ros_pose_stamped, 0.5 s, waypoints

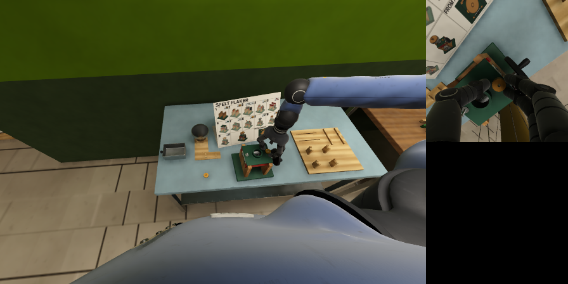R 473 -387 167, 0 0 -100, -76 -64 0, 27, tips 0 -25 176, 15 24 178, -15 24 178. Base. Camera 124 -23 888, 53 -11 -84, -20 -98 0
pose: {position: {x: 0.4726, y: -0.3874, z: 0.1669}, orientation: {x: 0.907, y: -0.422, z: 0.001, w: 0.001}}
gripper: {position: 0.0267}
thumb: {thumb_x: 0.0000, thumb_y: -0.0254, thumb_z: 0.1765}
index: {index_x: 0.0152, index_y: 0.0236, index_z: 0.1784}
middle: {middle_x: -0.0152, middle_y: 0.0240, middle_z: 0.1782}
base: {forward: 0.0000, left: 0.0000, turn_left: 0.000}

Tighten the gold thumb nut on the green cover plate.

pose: {position: {x: 0.4729, y: -0.3867, z: 0.1679}, orientation: {x: 0.907, y: -0.422, z: 0.001, w: 0.001}}
gripper: {position: 0.0008}
thumb: {thumb_x: 0.0000, thumb_y: -0.0040, thumb_z: 0.1694}
index: {index_x: 0.0152, index_y: 0.0055, index_z: 0.1735}
middle: {middle_x: -0.0152, middle_y: 0.0063, middle_z: 0.1732}
base: {forward: 0.0001, left: 0.0000, turn_left: 0.000}
